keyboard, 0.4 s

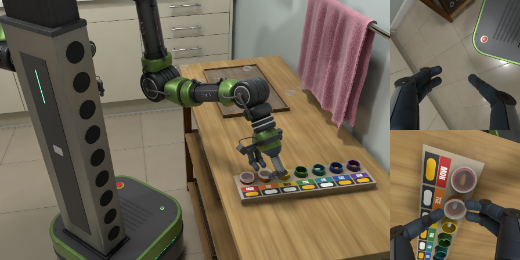R 176 685 801, 5 100 2, -48 1 88, 34, tips 0 -27 129, 12 24 130, -12 24 131. L -459 795 1457, 15 94 31, -43 34 -84, 49, tips 0 34 146, 12 -33 147, -12 -33 147. Base. Camera 1482, -1 55 83, 100 3 0

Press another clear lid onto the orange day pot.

R> f3 x1
